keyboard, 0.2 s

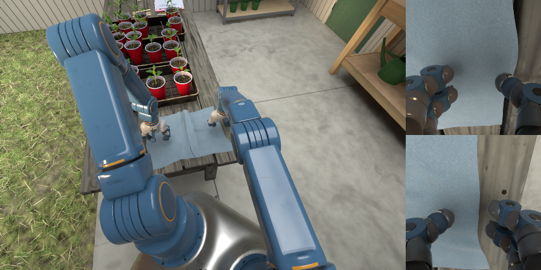R 85 720 515, -2 99 15, 97 -2 24, 36, tips 0 -33 116, 16 25 116, -15 26 117. L -210 721 440, 0 100 -1, -98 0 -20, 45, tips 0 37 117, 15 -31 117, -15 -31 117. Camera 1521, 0 85 52, 100 0 0

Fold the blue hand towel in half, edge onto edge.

R> d1 r2 s1 z12 thumb 0 -3 1 L> a1 r2 s1 z5 thumb 0 -3 0
